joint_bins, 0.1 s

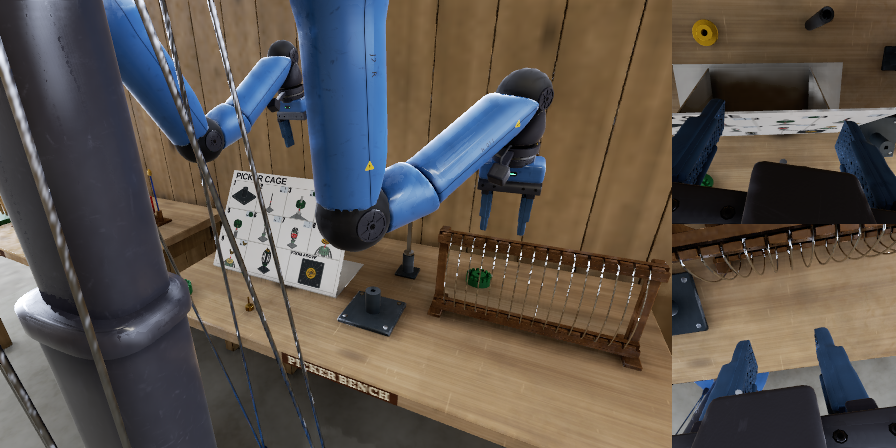R joints 39 -5 126 5 -114 -35, 343 -405 1039, 15 -1 -99, -3 -100 0, 50. L joints -10 23 102 3 -114 -2, 572 119 1112, 19 -8 -98, -24 -97 3, 94. Torso joints 831. Base. Camera -332 -381 1309, 84 38 -40, 40 -92 -3

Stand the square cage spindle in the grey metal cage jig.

119 129 130 128 129 138 136 139 118 140 133 132 111 255 128 128 128 128
